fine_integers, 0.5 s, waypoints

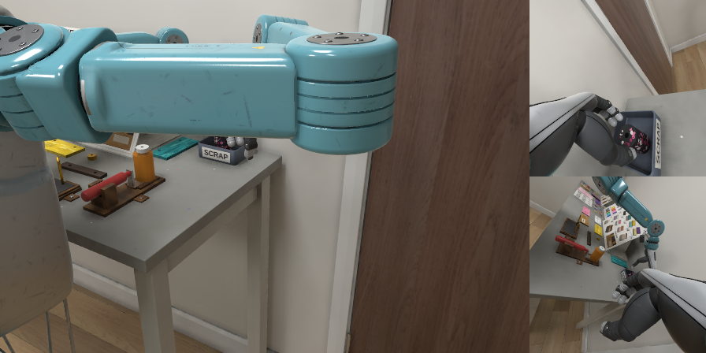R 426 -268 962, 0 1 -100, 58 81 1, 45, tips 15 17 124, 23 77 125, 6 77 125. L 671 -58 884, 0 0 -100, -71 71 0, 52, tips 15 -14 125, 24 -81 126, 6 -80 125. Base. Camera -216 -665 1277, 78 43 -45, 49 -87 1
42586,-26752,96169,-9581,-29914,-107,4482,1522,1688,12436,2348,7673,12546,616,7667,12547,67075,-5787,88445,-11980,29023,0,5194,1488,-1355,12463,2383,-8053,12561,612,-8046,12530,0,0,0

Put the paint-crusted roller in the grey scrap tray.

42604,-26730,96173,-9601,-29907,-58,4483,1546,1670,12441,2347,7693,12548,614,7673,12543,61232,-4497,94870,-9652,29922,-13,5540,1510,-1087,12463,2380,-8136,12561,608,-8130,12528,-25,65,1
